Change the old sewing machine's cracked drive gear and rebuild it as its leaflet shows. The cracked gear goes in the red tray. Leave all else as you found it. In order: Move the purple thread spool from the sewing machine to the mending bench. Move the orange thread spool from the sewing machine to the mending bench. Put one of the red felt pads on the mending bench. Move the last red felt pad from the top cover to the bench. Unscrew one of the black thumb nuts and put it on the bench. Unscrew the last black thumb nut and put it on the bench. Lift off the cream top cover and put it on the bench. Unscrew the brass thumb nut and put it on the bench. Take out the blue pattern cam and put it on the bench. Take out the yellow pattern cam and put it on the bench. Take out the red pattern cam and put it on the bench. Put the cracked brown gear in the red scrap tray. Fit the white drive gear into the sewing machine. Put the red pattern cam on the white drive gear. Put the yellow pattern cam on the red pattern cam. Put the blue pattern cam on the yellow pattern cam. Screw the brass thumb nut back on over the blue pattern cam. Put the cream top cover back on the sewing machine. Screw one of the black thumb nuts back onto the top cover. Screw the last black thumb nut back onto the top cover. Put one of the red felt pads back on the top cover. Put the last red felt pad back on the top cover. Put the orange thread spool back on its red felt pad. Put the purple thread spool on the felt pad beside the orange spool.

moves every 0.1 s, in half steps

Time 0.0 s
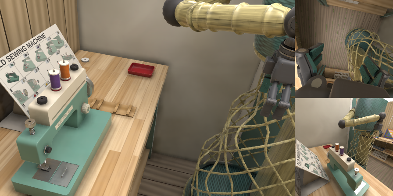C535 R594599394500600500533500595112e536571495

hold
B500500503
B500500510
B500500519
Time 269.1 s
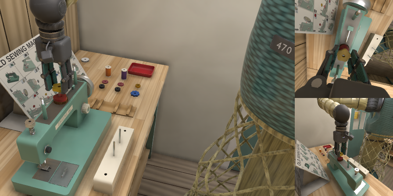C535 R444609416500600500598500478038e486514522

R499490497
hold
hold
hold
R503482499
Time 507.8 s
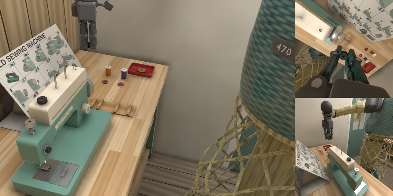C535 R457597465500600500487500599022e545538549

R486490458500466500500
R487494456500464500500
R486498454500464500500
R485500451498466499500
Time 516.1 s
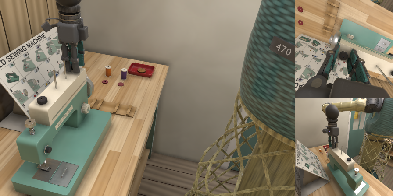C535 R450606442500600500497500400035e514525540

R501500498500402500500
R500500500500402500500
R500500500500402500500
R501498498500402500500
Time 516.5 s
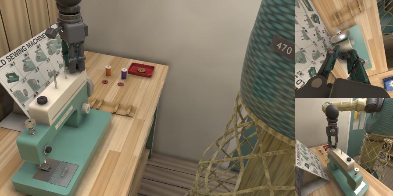C535 R449606442500600500566500425035e514524540

R503498499500402500500
R503498499500402500500
R501498498500402500500
R500500500500404500500
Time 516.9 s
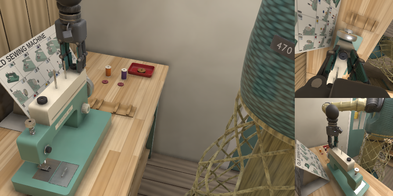C535 R450606442500600500600500491035e514524540

R500500500500402500500
R501498498500402500500
R501498498500402500500
R501500498502402501500
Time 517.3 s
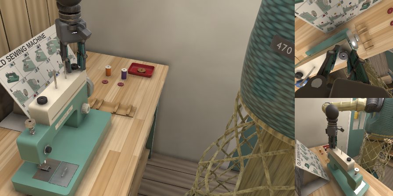C535 R449606442500600500579500561035e514524540

R501500498502402501500
R503500499500402500500
R503500499500402500500
R501498498500402500500
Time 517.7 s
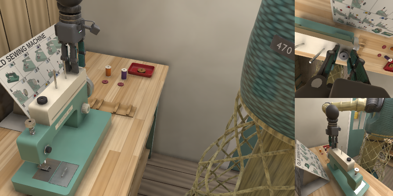C535 R450606442499600500515500599035e515524540

R501498498501402498500
R500500500503404499500
R500500500500404500500
R501498498500410500500
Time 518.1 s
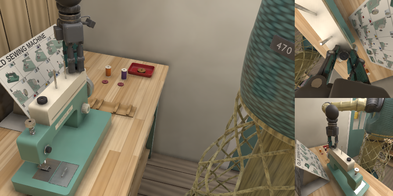C535 R449606442500600500445500583035e514524540

R501498498500444500500
R501498498500480500500
hold
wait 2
R502498501500500500477
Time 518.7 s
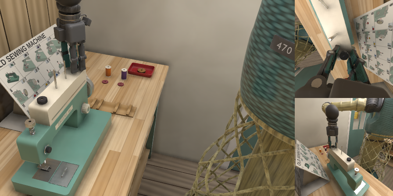C535 R449606442500600500432500573035e514523540

hold
hold
hold
hold
hold
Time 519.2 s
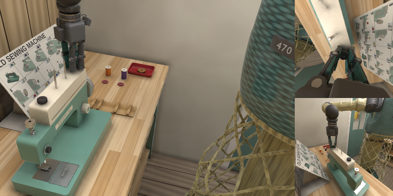C535 R449606442500600500431500573022e514524540

R503500499
R503502499500508500500
R503502499500544500500
R503502499500580500500
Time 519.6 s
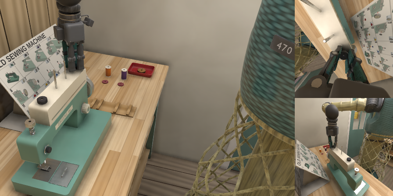C535 R449606442500600500450500587022e514524540

R503502499500598500500
R503502499500600500500
R503502499500600500500
R503502499500602500500
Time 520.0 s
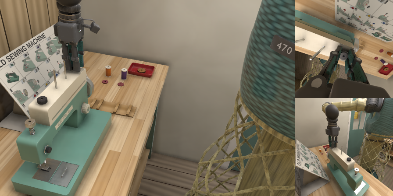C535 R449606442500600500523500597022e515524540

R503500499500602500500
R503500499500602500500
R503500499500602500500
R503500499500600500500
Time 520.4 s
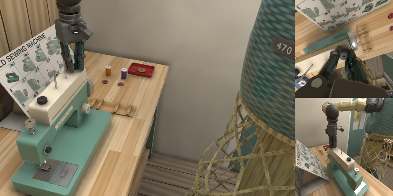C535 R449606442500600500585500553022e514524540

R503500499500600500500
R502500501500600500500
R502500501500602500500
R502500501500602500500
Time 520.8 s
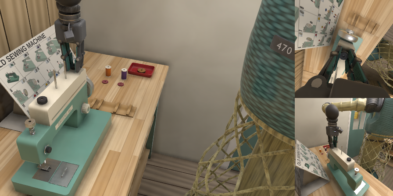C535 R449606442500600500598500479022e514524540

R503500499500602500500
R503500499500600500500
R503500499500600500500e500496500
R503500499500602500500
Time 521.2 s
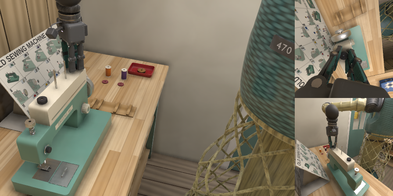C535 R449606442500600500556500417022e514524540

R504500500500602500500
R504500500500600500500
R504500500500600500500
R503500499500602500500
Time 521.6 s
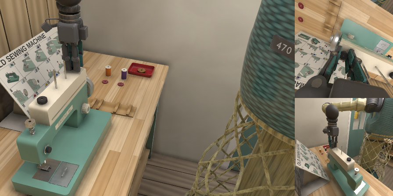C535 R449606442500600500483500402022e514524540

R503500499500602500500
R503500499500600500500
R503500499500600500500
R503500499500600500500
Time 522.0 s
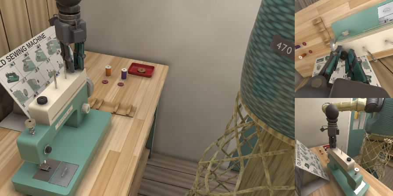C535 R449606442500600500419500442022e514525540

R503500499500600500500
R503500499499600502500
R503500499499600502500
R503500499500572500500
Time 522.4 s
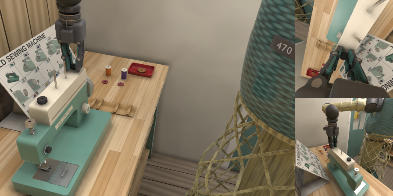C535 R449606442500600500401500512022e515525540

R501500498500532500500
hold
hold
hold
R500500500500500500515
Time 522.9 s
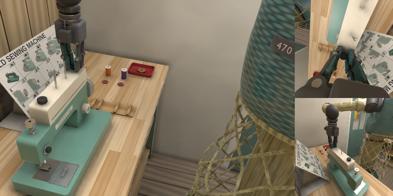C535 R449606442500600500402500519022e515525540

R500500500500500500513
hold
hold
hold
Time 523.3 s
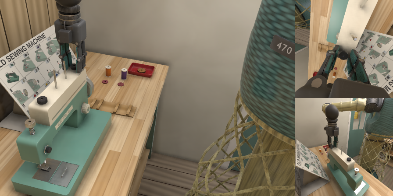C535 R449606442500600500402500519035e515525540

R503498499500474500500
R503498499500434500500
R501500498500410500500
R501500498500402500500
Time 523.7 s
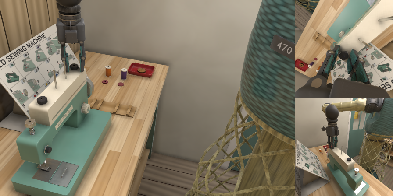C535 R449606442500600500405500468035e515525540

R501498498500402500500
R503498499500402500500
R503500499500402500500
R501500498500402500500
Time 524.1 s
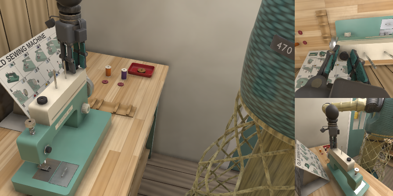C535 R450606442500600500454500411035e515525540

R501500498500402500500
R501498498500404500500
R501498498500402500500
R501498498500402500500
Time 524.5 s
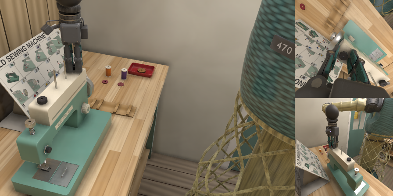C535 R449606442500600500527500404035e515525540

R501500498500402500500
R501500498500404500500
R500498500502402501500
R500498500502402501500
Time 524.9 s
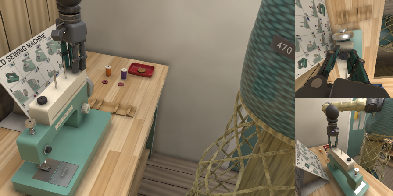C535 R449606442500600501585501448035e514524540

R503498499500402500500
R503498499500402500500
R500498500500402500500
R500500500500402500500
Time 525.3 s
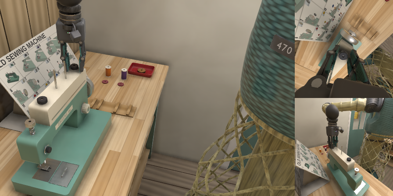C535 R449606442499600500598501520035e515525540

R501500498500402500500
R501500498500402500500
R501500498501404498500
R501498498502402501500
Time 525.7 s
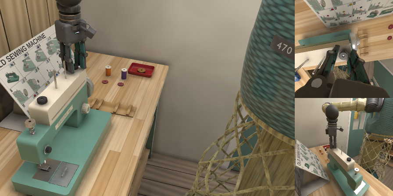C535 R449606442500600500557500582035e514524540

R501498498502402501500
R503500499500404500500
R503500499500402500500
R500498500500402500500
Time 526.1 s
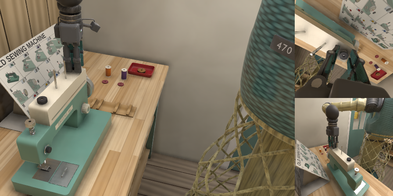C535 R450606442500600500486500599035e515524540

R500498500500402500500
R501498498502402501500
R501498498502428501500
R501498498500470500500
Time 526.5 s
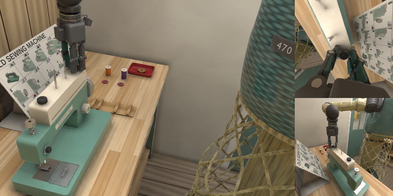C535 R449606442500600500432500574035e515524540

R500500500500494500500
hold
hold
hold
R501500498500500500477
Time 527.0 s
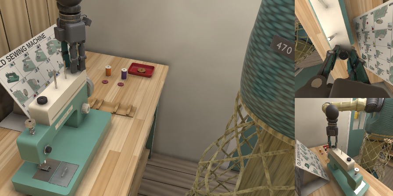C535 R449606442500600500432500573035e515524540

hold
hold
hold
hold
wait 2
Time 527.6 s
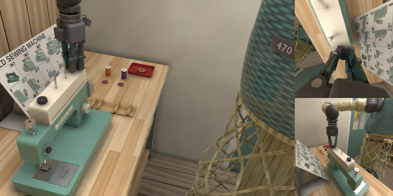C535 R449606442500600500432500573022e514524540

R501502498500508500500
R501502498500544500500
R501502498500580500500
R501502498500596500500
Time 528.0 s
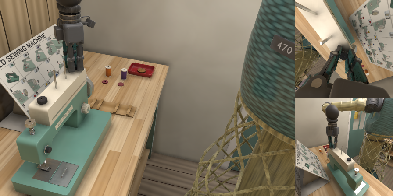C535 R449606442500600500458500591022e514524540

R500502500500600500500
R500502500500602500500
R501502498500602500500
R500502500500600500500
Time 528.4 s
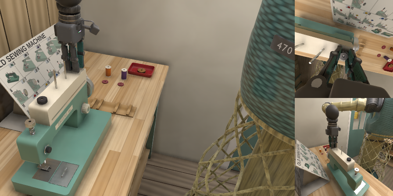C535 R449606442500600500533500594022e514524540

R502500501500600500500
R502500501500602500500e502496501
R502500501500602500500
R502500501500600500500
